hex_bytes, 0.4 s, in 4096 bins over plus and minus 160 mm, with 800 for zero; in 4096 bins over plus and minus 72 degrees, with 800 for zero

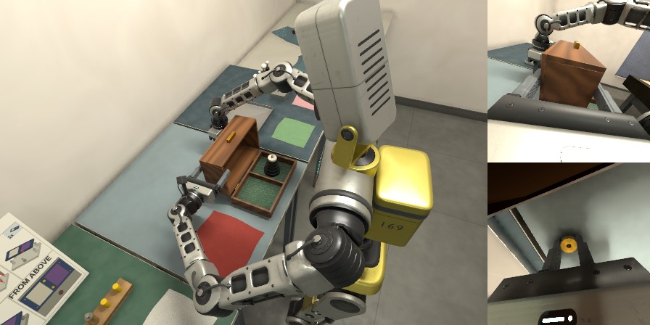R -147 894 940, 0 100 0, -53 0 -85, 28. L -150 755 676, 45 0 89, 89 -8 -45, 91. Base. Camera 910, -5 73 68, 100 6 0

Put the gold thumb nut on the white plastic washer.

7E37F7613800800800FFF800800800800800800326800800800
